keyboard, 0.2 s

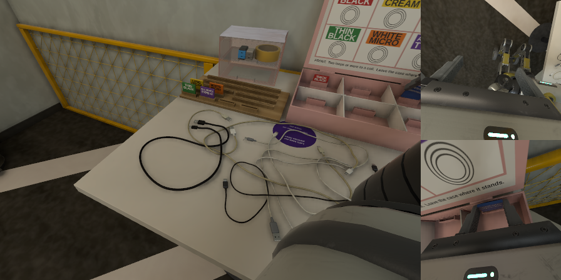R 659 304 577, 23 71 67, 90 11 -43, 49. L -377 -47 -147, 0 100 0, 77 0 64, 110. Base. Head -40 42. Camera 365, 0 67 74, 100 0 0

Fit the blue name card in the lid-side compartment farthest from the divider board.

R> a3 f2 k1 l3 x10
